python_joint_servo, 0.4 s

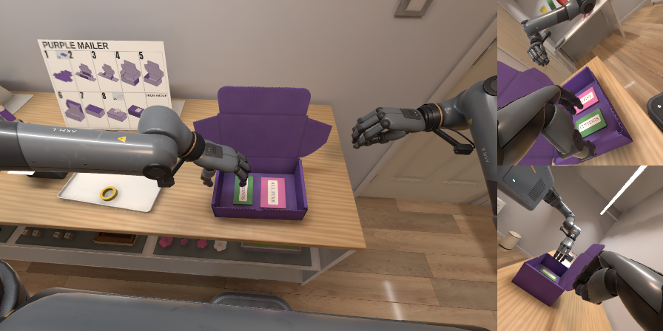R joints 21 50 2 89 122 -94 -69, 518 -256 993, -2 57 -82, -2 82 57, 0, tips 15 48 122, 24 53 125, 6 53 125, -13 52 121. L joints 71 84 -87 142 77 -33 -5, 415 87 931, 7 1 -100, -19 98 0, 67, tips 17 -5 124, 27 -88 125, 6 -88 125, -16 -88 121. Torso joints 659. Base. Camera 124 5 1404, 59 5 -81, 8 -100 0
right.servo_j([0.364, 0.871, 0.036, 1.560, 2.135, -1.638, -1.204])
right.gripper.move(0.000)
right.move_thumb(0.015, 0.048, 0.122)
right.move_index(0.024, 0.053, 0.125)
right.move_middle(0.006, 0.053, 0.125)
right.move_ring(-0.013, 0.052, 0.121)
left.servo_j([1.232, 1.460, -1.523, 2.472, 1.340, -0.571, -0.088])
left.gripper.move(0.067)
left.move_thumb(0.017, -0.005, 0.124)
left.move_index(0.027, -0.088, 0.125)
left.move_middle(0.006, -0.088, 0.125)
left.move_ring(-0.016, -0.088, 0.121)
torso.move(0.659)
base.move(0.000, 0.000, 0.000)

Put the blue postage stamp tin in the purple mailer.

right.servo_j([0.363, 0.872, 0.036, 1.566, 2.135, -1.635, -1.200])
right.move_thumb(0.018, 0.060, 0.117)
right.move_index(0.023, 0.041, 0.120)
right.move_middle(0.006, 0.046, 0.122)
left.servo_j([1.070, 1.521, -1.367, 2.507, 1.315, -0.606, -0.060])
left.gripper.move(0.066)
left.move_thumb(0.017, -0.006, 0.124)
left.move_index(0.028, -0.088, 0.125)
